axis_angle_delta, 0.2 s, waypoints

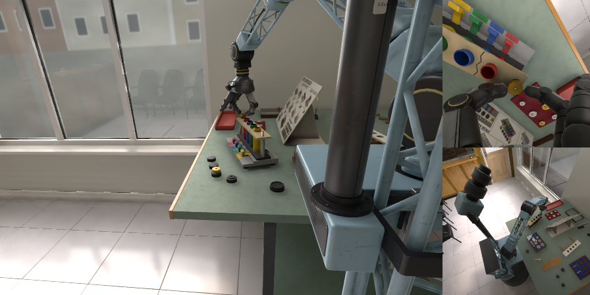R 745 386 142, 0 0 -100, 69 73 0, 31, tips 0 -28 158, 30 121 160, 0 26 160, -30 123 158. Base. Camera -404 337 441, 92 13 -38, 12 -99 -5

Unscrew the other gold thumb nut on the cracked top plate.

position: 0.0 0.0 0.1; rotation: 0.00 0.00 -1.00 22.5; gripper: 3.1; thumb: 0.0 0.0 0.0; index: 0.0 0.5 -0.4; middle: 0.0 0.0 0.0; ring: 0.0 0.1 0.0
base: 0.0 0.0 0.0
